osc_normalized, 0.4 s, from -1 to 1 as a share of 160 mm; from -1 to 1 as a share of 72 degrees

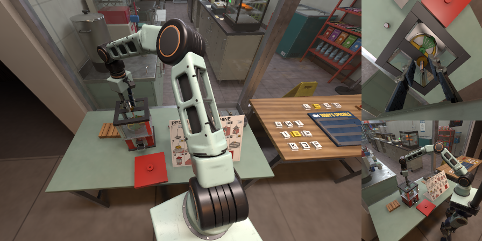R 604 135 316, 0 0 -100, -70 71 0, 36. Base. Camera -8 104 824, 60 -26 -75, -40 -92 0

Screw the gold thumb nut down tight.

[0.003, -0.001, -0.003, 0.000, -0.001, 0.707, 0.48, 0.000, 0.000, 0.000]
